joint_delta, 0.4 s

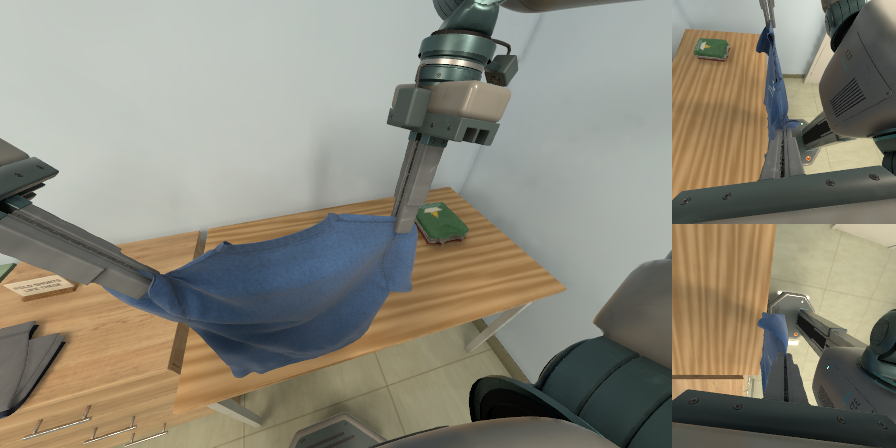R joints 151 49 -117 129 -32 78 -22, 329 -182 570, -20 21 -96, -98 0 21, 3. L joints 93 53 -48 134 134 -86 7, 329 142 570, -17 -54 -83, -98 0 21, 3. Torso joints 855. Base. Head -17 43. Camera 134 -25 785, 70 -22 -68, -30 -95 0

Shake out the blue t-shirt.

R492496547548538483556497 L503535522547561513526497 B500500500
